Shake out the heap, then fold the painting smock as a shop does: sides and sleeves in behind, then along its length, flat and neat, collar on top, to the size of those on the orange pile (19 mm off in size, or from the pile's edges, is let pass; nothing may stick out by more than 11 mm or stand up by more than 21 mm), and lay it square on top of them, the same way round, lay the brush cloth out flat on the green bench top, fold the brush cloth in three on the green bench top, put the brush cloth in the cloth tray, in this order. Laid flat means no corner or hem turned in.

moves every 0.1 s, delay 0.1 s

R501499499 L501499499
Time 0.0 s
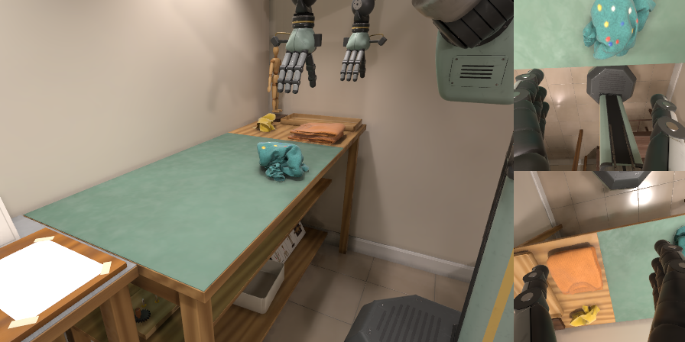C521 R593524555500600500442500418126t500425645i523574647m500574647r477574647e663423568 L532524480500600500558500582126t500576645i523426647m500426647r477426647e528435408

B502504501
B507513505
B514526510
B520537515
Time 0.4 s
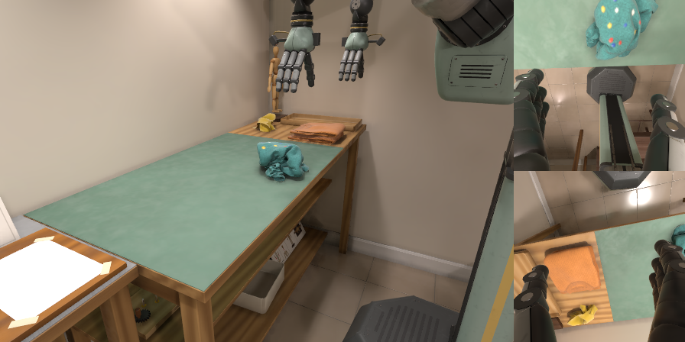C521 R589524554500600500443499418126t500425645i523574647m500574647r477574647e660423567 L529523478499600499557501582126t500576645i523426647m500426647r477426647e526435406

B524546518
B526551520
B526551519
B525547518
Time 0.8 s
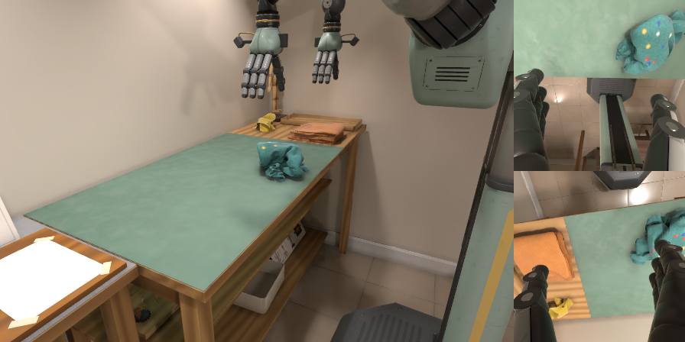C521 R564524540501600500447500415126t500425645i523574647m500574647r477574647e634423557 L508524462500600500553500585126t500576645i523426647m500426647r477426647e509435390

B521540516
B516530513
B510518508
hold
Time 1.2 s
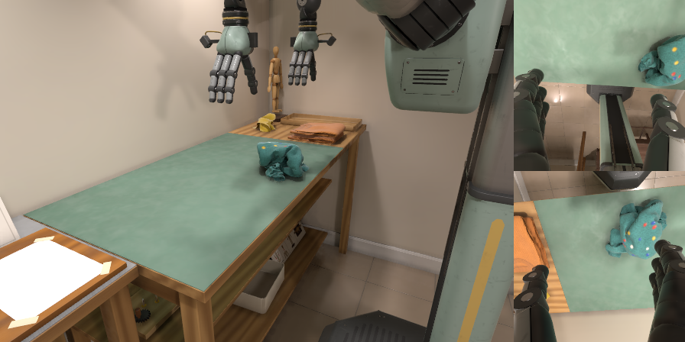C521 R541524526501600500451501413126t500425645i523574647m500574647r477574647e611423548 L488524444500600500548500588126t500576645i523426647m500426647r477426647e494435374

hold
B500500500
hold
R497499499
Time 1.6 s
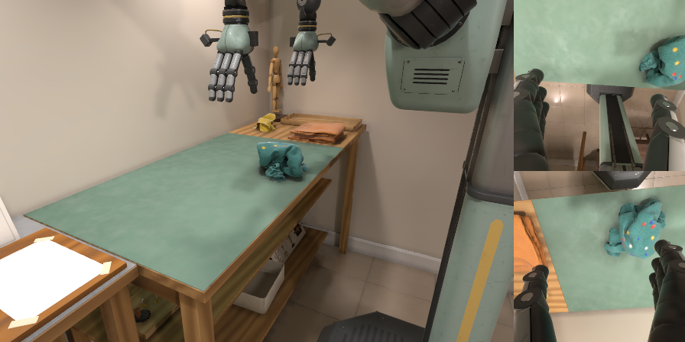C521 R541524526500600500452500412126t500425645i523574647m500574647r477574647e609423547 L489523445500600499548501588126t500576645i523426647m500426647r477426647e493435372

R498497501501501500500
R502495506501501501500
R505494510500501502500
R506493512500502503500e511499500
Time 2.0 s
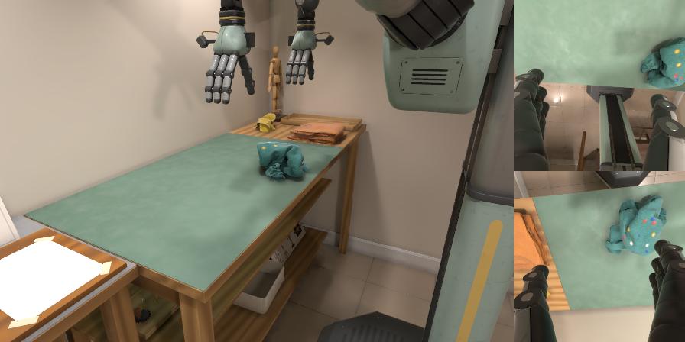C521 R540523528499600501451500413126t500425645i523574647m500574647r477574647e610423547 L487524444500600500548500588126t500576645i523426647m500426647r477426647e493435372

R505492514501503503500
R505492515501503503500
R505491517501503504500e517499501
R507490519501503504500
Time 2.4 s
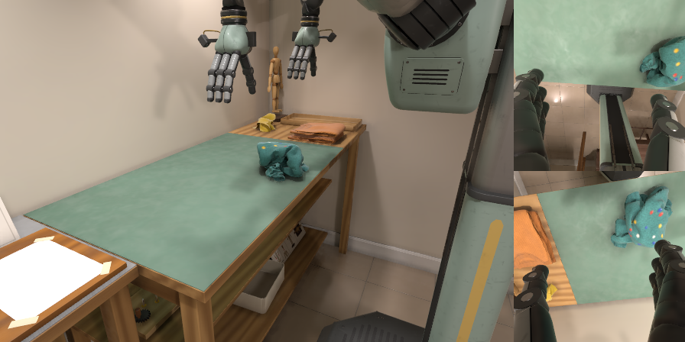C521 R542520535495600501447498415126t500425645i523574647m500574647r477574647e617423547 L488524444500600500548500588126t500576645i523426647m500426647r477426647e493435372

R509489520500503504500e522501500
R511489520500503505500
R512488521500504505500e526504501
R512489522500504506500
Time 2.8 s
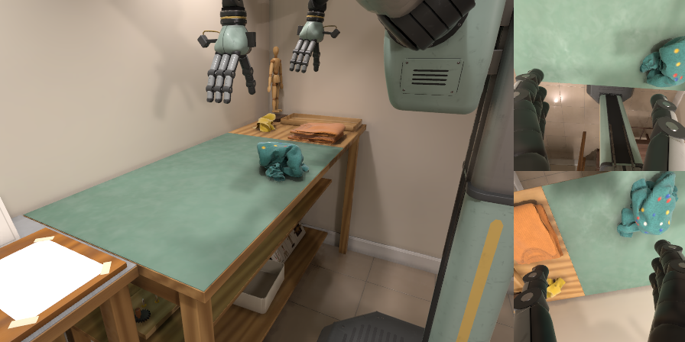C521 R545516543489599502444495417126t500425645i523574647m500574647r477574647e628424548 L488524444500600500548500588126t500576645i523426647m500426647r477426647e493435372

R513490521500503506500e527507502
R514492521499503506500e527508501
R514493519498503506500
R515494517498503507500e528515502
